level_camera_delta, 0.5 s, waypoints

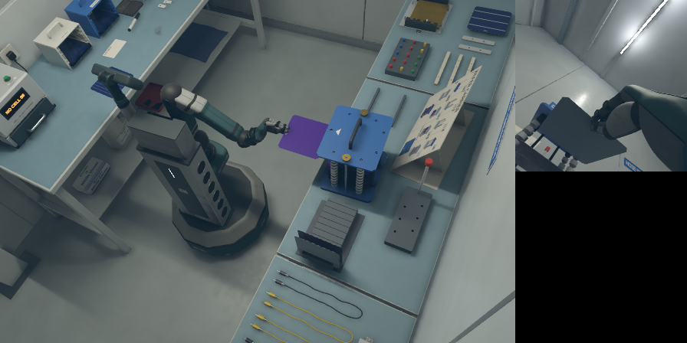R -107 1375 1019, 91 -6 -40, -6 -100 3, 0, tips 16 41 124, 24 51 126, 8 51 125. Base. Camera 1564, -14 85 52, 99 16 0

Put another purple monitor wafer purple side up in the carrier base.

R612518465502500513500t503521491i497490496m498491495 B500500500
